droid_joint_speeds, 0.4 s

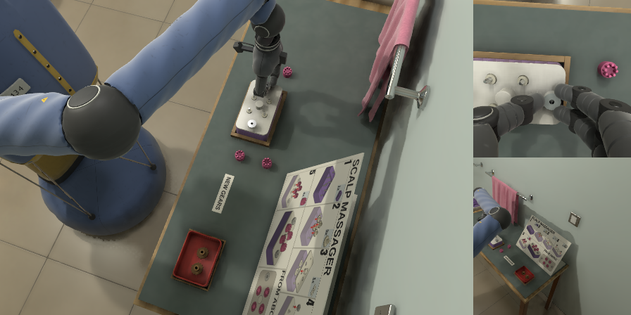R joints 114 -11 -102 83 -76 25 85, 659 329 87, 0 0 -100, -16 99 0, 11, tips 0 -21 176, 15 12 178, -15 12 178. Torso joints 480. Camera 942 -239 1114, -23 30 -93, 87 48 -5

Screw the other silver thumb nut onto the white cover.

[-0.02, 0.01, 0.00, 0.01, 0.01, -0.02, 1.67, 1.00, 0.000, 0.000, 0.000, 0.000, 0.000, 0.000, 0.000, 0.000, 0.000, 0.007]
